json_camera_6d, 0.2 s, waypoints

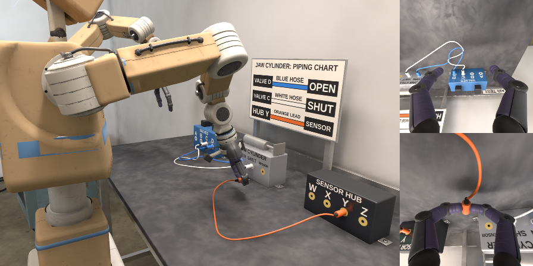R 132 152 915, 34 89 30, -21 -24 95, 9, tips 0 -13 129, 0 12 130. L -142 -111 1210, 18 92 34, -48 -22 85, 92, tips 0 54 146, 0 -54 147. Base. Camera 426, 1 -97 -25
{"right": {"position": [0.132, 0.152, 0.915], "rotation": [-0.915, 0.389, -0.105, -0.210, -0.237, 0.949], "gripper": 0.009, "thumb": [0.000, -0.013, 0.129], "index": [0.000, 0.012, 0.130]}, "left": {"position": [-0.142, -0.111, 1.210], "rotation": [-0.860, 0.315, -0.401, -0.477, -0.220, 0.851], "gripper": 0.092, "thumb": [0.000, 0.054, 0.146], "index": [0.000, -0.054, 0.147]}, "base": [0.000, 0.000, 0.000]}

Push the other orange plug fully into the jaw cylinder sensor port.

{"right": {"position": [0.146, 0.149, 0.943], "rotation": [-0.882, 0.414, -0.225, -0.344, -0.238, 0.908], "gripper": 0.000, "thumb": [0.000, -0.007, 0.126], "index": [0.000, 0.002, 0.124]}, "left": {"position": [-0.142, -0.111, 1.210], "rotation": [-0.860, 0.315, -0.401, -0.477, -0.220, 0.851], "gripper": 0.092, "thumb": [0.000, 0.055, 0.146], "index": [0.000, -0.054, 0.147]}, "base": [0.000, 0.000, 0.000]}
